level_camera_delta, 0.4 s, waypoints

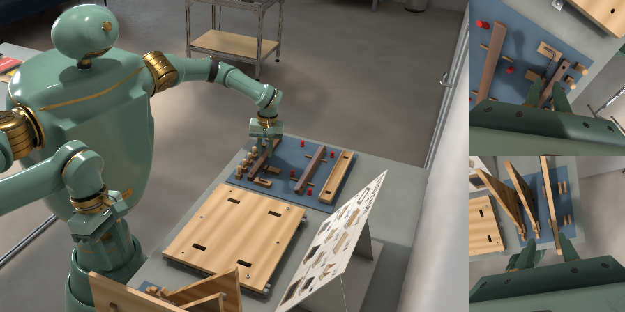R -224 723 696, 23 97 -12, -40 -2 -92, 45. L 127 938 1394, 0 100 -1, -99 0 16, 24. Base. Camera 1037, 1 56 83, 100 -2 0

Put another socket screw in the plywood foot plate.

R500500500500500500500 L510499582501447501500 B500500500
